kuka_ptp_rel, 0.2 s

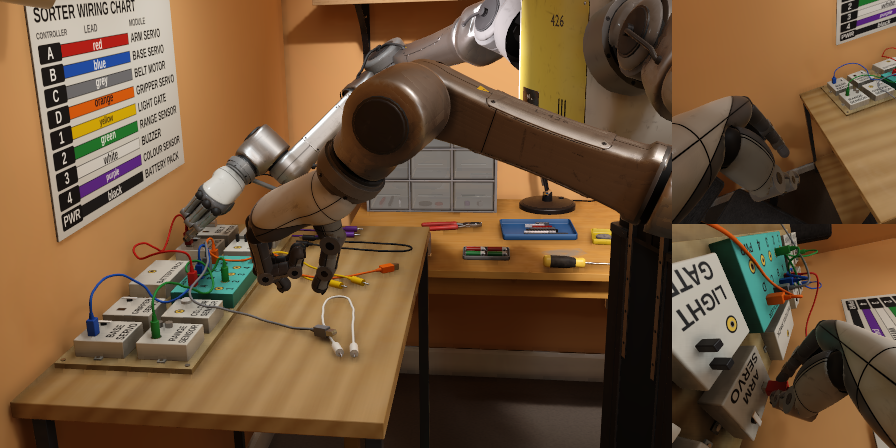R joints 26 74 -59 95 18 -1 1, 667 -449 64, 66 -22 -72, 38 92 7, 1, tips 16 37 134, 18 63 135, 7 47 78, -11 44 69. L joints 20 69 -7 117 85 -68 22, 577 363 243, -12 -33 -94, -94 34 0, 11, tips 15 -32 134, 17 -69 135, 7 -47 80, -11 -43 71. Torso joints 760. Base. Camera 703 1172 545, -19 -94 -28, -98 21 -4

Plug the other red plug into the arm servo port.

R: PTP_REL {A1 0.02, A2 -0.10, A3 -0.04, A4 -0.16, A5 0.00, A6 0.07, A7 -0.05}
R: GRIP(0.3)
R: SET_thumb({thumb_x 1.3, thumb_y 5.7, thumb_z -4.7})
R: SET_index({index_x 0.7, index_y -5.4, index_z -4.6})
R: SET_middle({middle_x 0.0, middle_y 0.1, middle_z -1.5})
R: SET_ring({ring_x 0.0, ring_y 0.6, ring_z -2.3})
L: GRIP(10.3)
